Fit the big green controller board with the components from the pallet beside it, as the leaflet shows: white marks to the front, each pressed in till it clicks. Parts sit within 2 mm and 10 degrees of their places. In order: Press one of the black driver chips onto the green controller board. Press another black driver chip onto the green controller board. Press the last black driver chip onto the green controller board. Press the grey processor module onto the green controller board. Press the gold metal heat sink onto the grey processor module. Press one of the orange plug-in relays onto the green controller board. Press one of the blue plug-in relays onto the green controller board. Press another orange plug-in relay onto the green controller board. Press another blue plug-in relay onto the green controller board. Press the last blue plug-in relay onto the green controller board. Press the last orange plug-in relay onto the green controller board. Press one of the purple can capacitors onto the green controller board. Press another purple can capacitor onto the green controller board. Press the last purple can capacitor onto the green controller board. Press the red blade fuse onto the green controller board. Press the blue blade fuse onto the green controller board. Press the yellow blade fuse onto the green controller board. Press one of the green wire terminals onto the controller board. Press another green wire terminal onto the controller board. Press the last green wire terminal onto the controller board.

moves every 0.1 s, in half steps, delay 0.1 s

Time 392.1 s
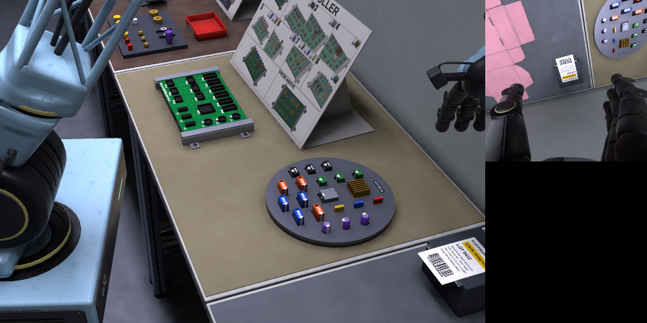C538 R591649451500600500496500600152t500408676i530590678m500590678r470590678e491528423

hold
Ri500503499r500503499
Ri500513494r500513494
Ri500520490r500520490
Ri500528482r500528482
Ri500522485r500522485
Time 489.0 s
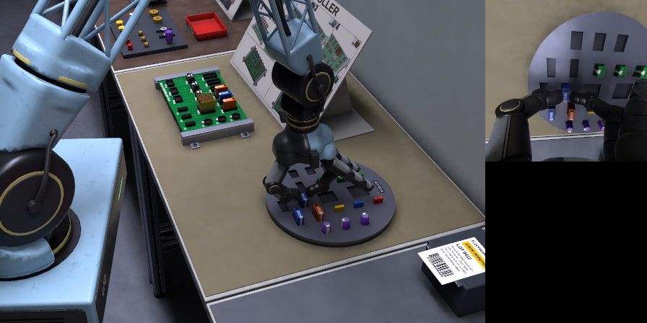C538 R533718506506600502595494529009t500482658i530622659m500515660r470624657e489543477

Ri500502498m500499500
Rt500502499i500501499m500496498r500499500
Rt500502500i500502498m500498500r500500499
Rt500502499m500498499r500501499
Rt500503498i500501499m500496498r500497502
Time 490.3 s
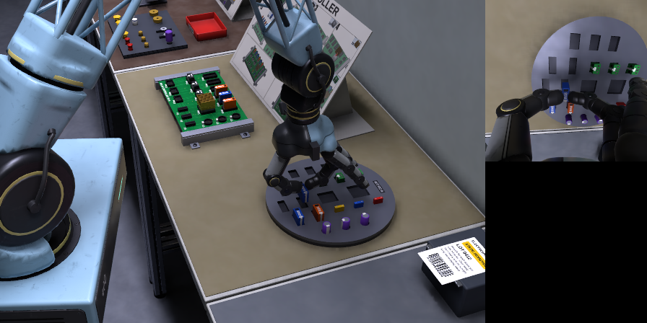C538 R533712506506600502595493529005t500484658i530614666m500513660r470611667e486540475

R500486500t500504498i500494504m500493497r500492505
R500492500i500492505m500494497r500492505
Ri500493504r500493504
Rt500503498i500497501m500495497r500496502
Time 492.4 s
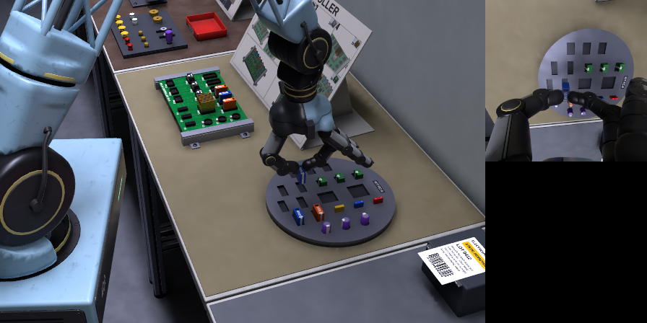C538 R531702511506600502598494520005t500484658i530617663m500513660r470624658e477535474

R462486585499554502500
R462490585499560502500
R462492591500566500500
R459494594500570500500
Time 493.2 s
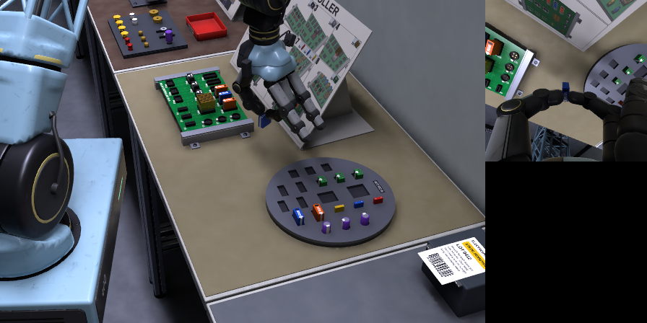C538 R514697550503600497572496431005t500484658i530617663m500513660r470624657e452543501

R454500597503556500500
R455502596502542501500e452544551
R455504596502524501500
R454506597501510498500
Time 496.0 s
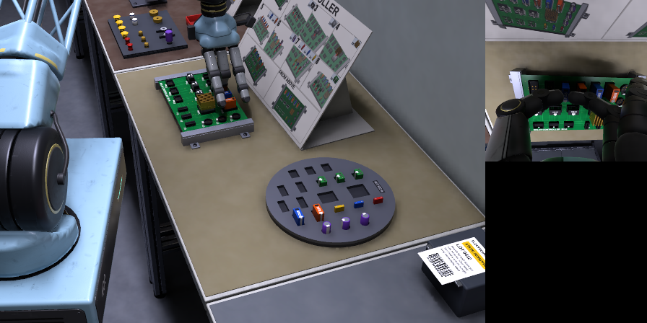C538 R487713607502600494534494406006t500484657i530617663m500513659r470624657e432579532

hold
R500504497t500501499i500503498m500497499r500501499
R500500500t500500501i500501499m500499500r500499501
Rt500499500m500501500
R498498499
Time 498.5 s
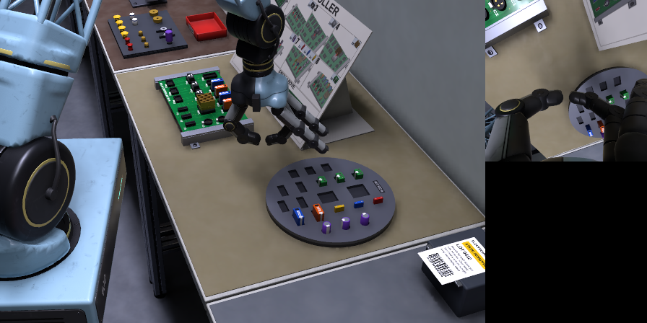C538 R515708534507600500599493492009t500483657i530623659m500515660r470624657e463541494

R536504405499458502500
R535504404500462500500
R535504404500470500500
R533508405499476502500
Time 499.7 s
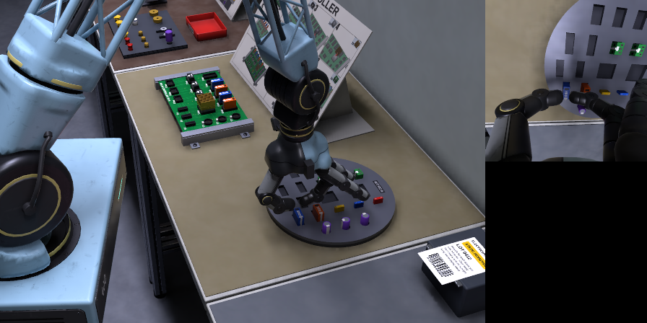C538 R529714495506600502595494532009t500483657i530623659m500515660r470624657e488538468

hold
hold
R502510501500502500500
R502518501500504497500
R503516500
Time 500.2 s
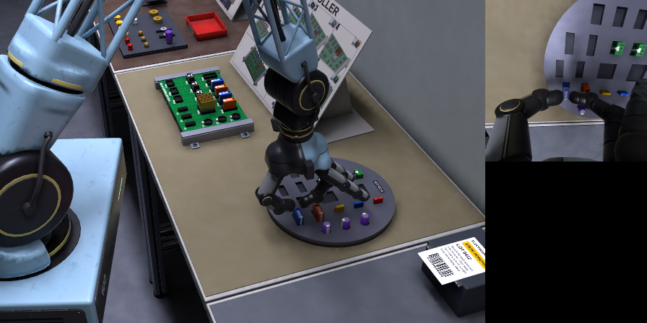C538 R529715495506600502595494531009t500483657i530623659m500515660r470624657e489539469

R500510500
hold
hold
hold
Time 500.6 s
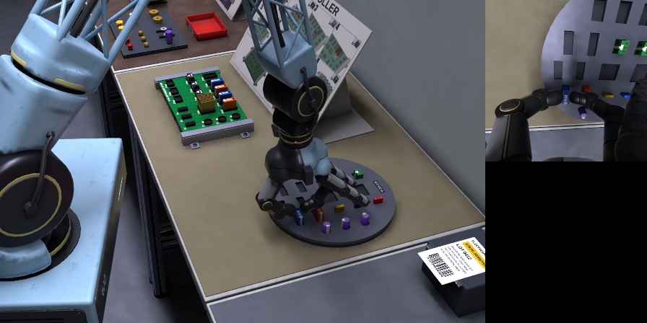C538 R530718495507600501595493530009t500483657i530623659m500515660r470624657e490540471

hold
Rt500501501i500502498m500498500
Rm500499499
R500500500t500503499i500500499m500494497r500498501
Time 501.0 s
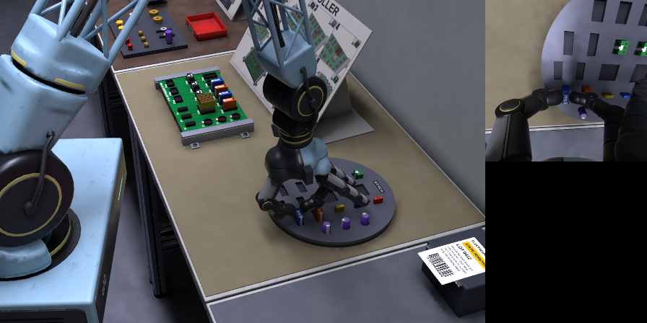C538 R530718495507600501595493530008t500483658i530622659m500514660r470624657e490540471

Rt500502500i500503498m500498500r500500499
Rt500502499i500502498m500497499r500500499
Ri500501499m500496499r500501499
Rt500503498i500496503r500500499
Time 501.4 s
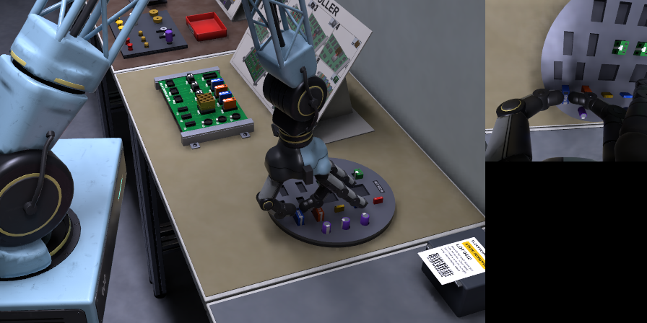C538 R530717495507600501595493530006t500484658i530623659m500513660r470619662e490540471

R500494500i500493506m500495498r500499501
R500486500t500504498i500492506m500494497r500498501
R500476500i500492506m500493497r500498501
R498468499t500505498i500492506m500492496r500496503
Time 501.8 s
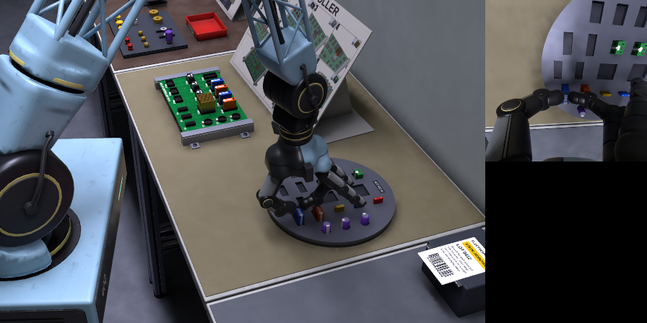C538 R530715495507600501595493530006t500484658i530615665m500513660r470615665e489539470

R500468500i500492505r500492505
R500476500t500504498i500492505m500493497r500492505
R500484500i500493504m500494497r500493505
R500490500i500493504r500492505
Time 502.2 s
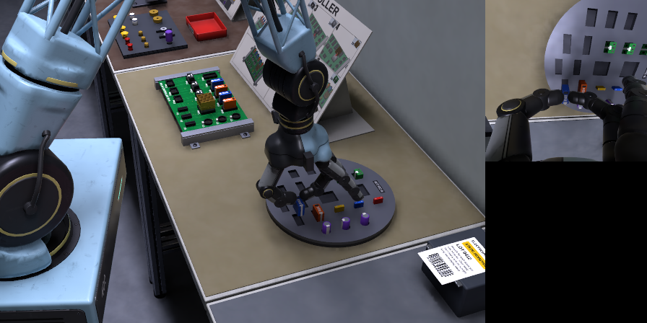C538 R530710495507600502595493530005t500484658i530606671m500513660r470607670e485535467

Rt500503498i500494503m500495497r500494503
Rr500500499
R501500498r500501499
Ri500501499r500499500
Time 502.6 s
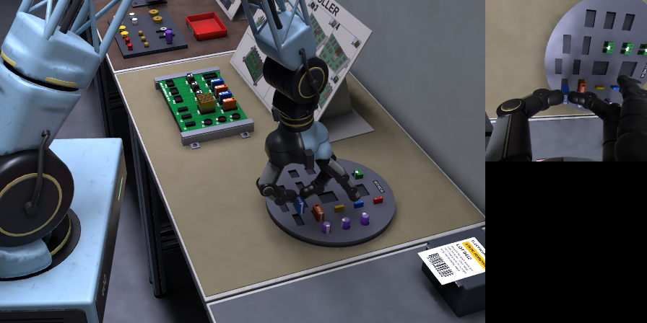C538 R530709495507600501595493530005t500484658i530599674m500513660r470603673e484535467

Ri500508496r500507496
Ri500512493r500511493
Ri500512493
Ri500511492r500511492
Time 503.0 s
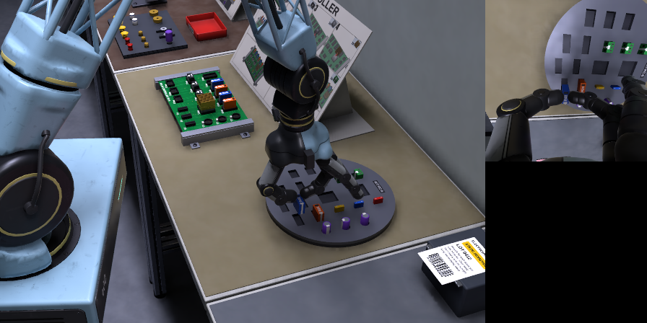C538 R530709495507600501595493530005t500484658i530608670m500513660r470610668e484534467

Ri500511492r500511492
Ri500511492r500511491
Ri500510492r500508493
Ri500507494
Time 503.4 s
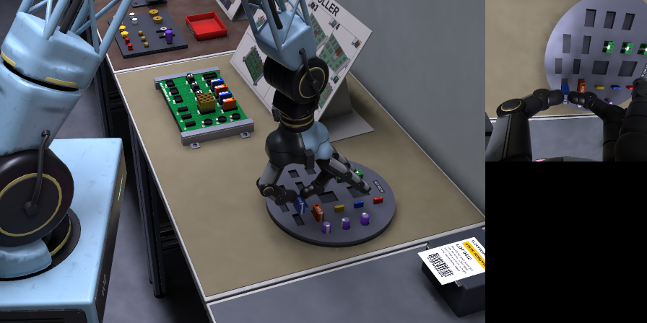C538 R530709495507600501595493530005t500484658i530621660m500513660r470623659e484534467

hold
hold
R498478506
R494456516500502500500
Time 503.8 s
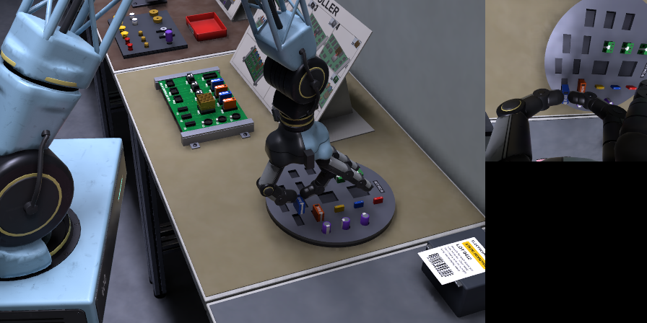C538 R530707495507600501595493530005t500484658i530626656m500513660r470626656e483534466

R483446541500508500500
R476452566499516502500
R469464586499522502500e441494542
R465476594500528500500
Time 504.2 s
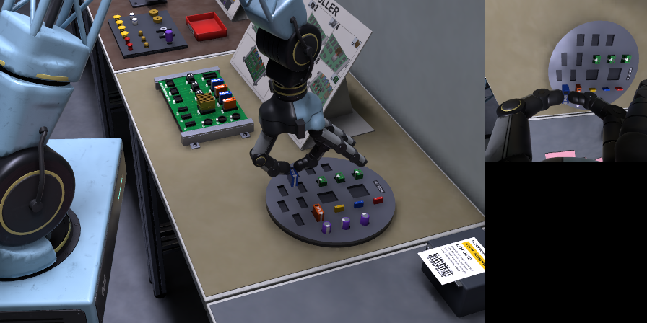C538 R526698506506600501597494522005t500484658i530626656m500513660r470626656e474530467

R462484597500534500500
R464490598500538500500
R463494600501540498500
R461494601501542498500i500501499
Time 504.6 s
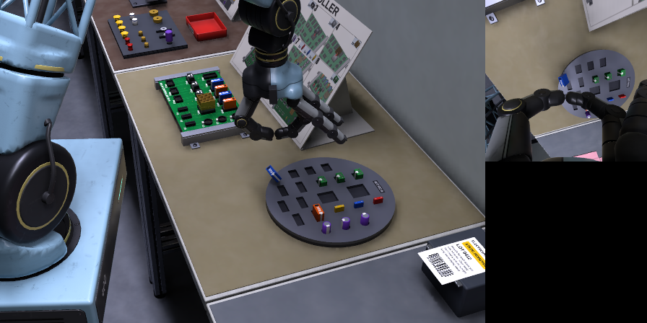C538 R518695527507600499600493495000t500486657i530626656m500509658r470626656e463532479

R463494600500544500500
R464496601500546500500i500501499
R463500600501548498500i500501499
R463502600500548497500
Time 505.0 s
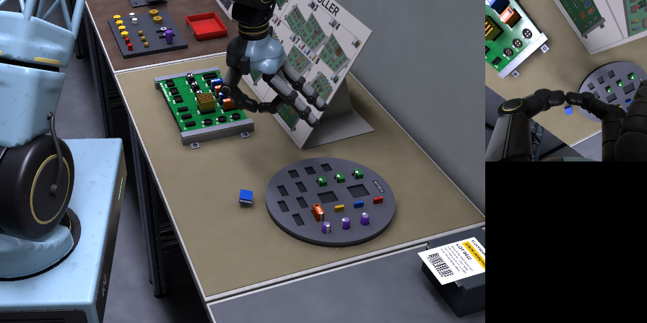C538 R510694548506600497592493461000t500487656i530626655m500509658r470626656e453537493

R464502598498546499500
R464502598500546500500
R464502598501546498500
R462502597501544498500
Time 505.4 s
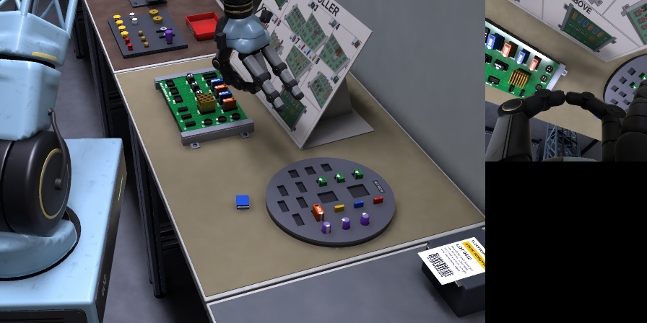C538 R502694570505600494572492431000t500487656i530626655m500509658r470626656e444547506

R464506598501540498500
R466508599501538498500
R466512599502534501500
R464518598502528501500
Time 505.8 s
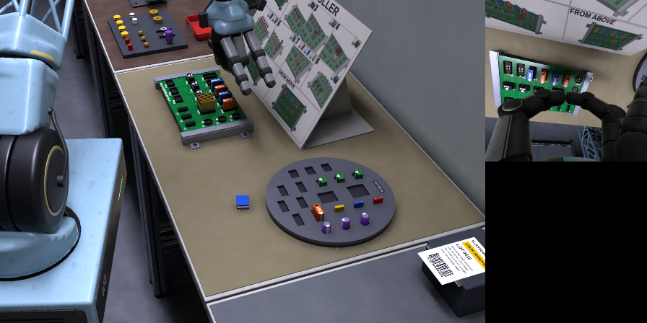C538 R494695591504600492548491413000t500487656i530626655m500509658r470626656e436559518

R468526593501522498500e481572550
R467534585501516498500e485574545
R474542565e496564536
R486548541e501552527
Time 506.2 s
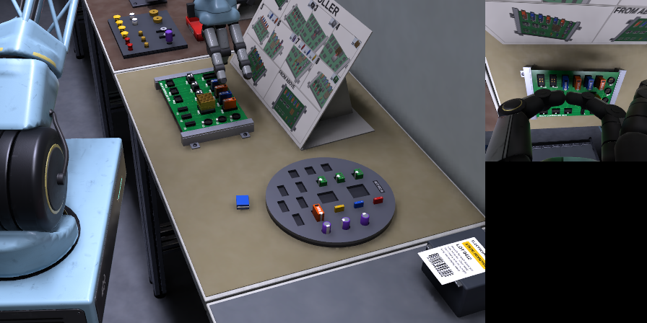C538 R487702611503600491534490406000t500487656i530626655m500509658r470626656e433575529

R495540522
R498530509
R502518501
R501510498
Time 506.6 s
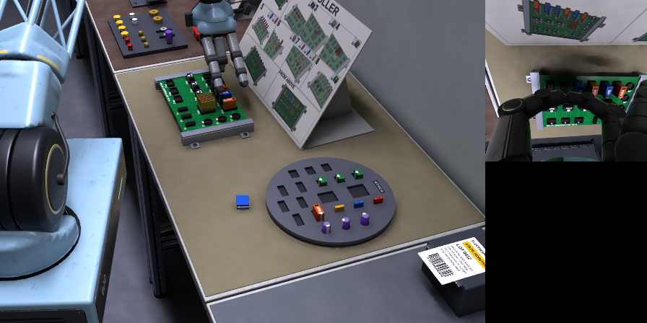C538 R485710615503600491534491406000t500487656i530626655m500509658r470626656e433584534

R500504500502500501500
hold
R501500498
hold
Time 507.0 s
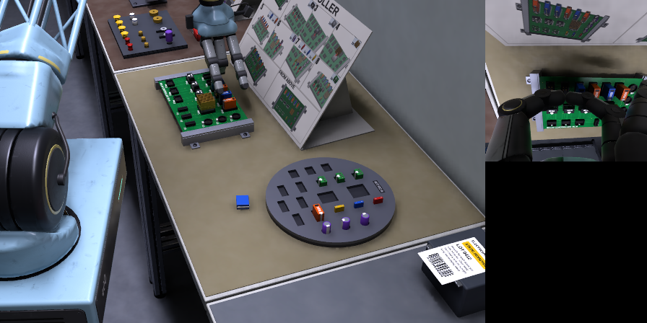C538 R486711615502600492534492406000t500487656i530626655m500509658r470626656e433584534

R500498497t500497502i500498502m500505503r500499501
R503490481t500494502m500508503
R508480460t500491501m500511502
R516480429499502504500t500489501m500512501
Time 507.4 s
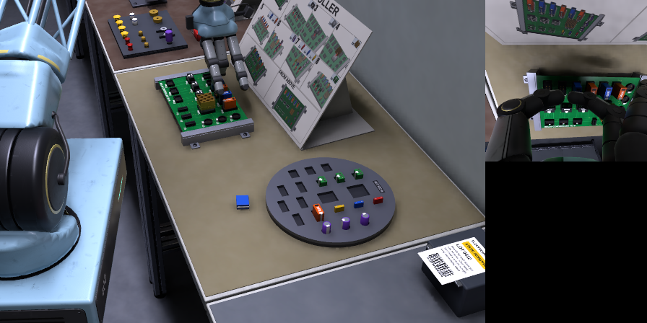C538 R486710613502600492534492406007t500484658i530625657m500514660r470625656e433583533

R521486407498504509500t500490500m500510500
R526492396495506512500
R524494392493508515500
R522496390493508518500
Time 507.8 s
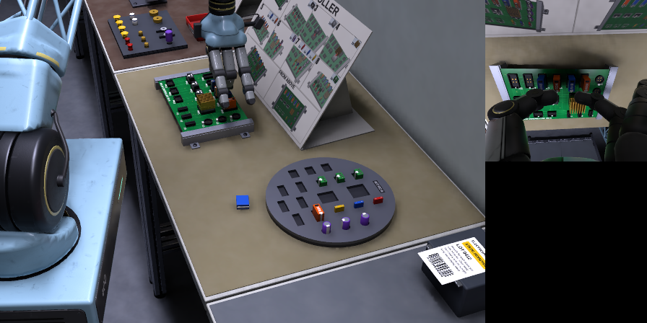C538 R490707593496599491531492405027t500474658i530625657m500525660r470625656e437570526

R525498390493508520500
R526498389493510520500
R526500389495510522500e556474469
R526502389493510523500
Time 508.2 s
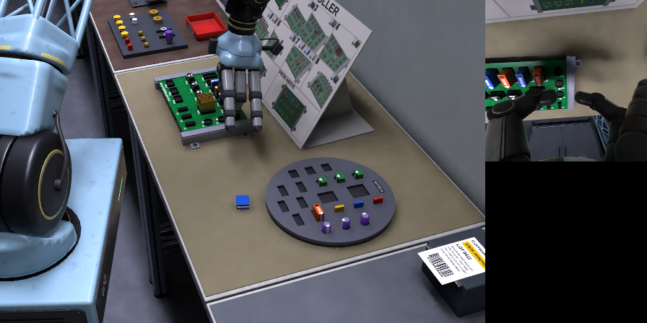C538 R495707569481597488526493404029t500473658i530625657m500525660r470625656e447561518

R526502389493510523500
R525504390495510522500
R525504390495510522500
R525506390496508520500
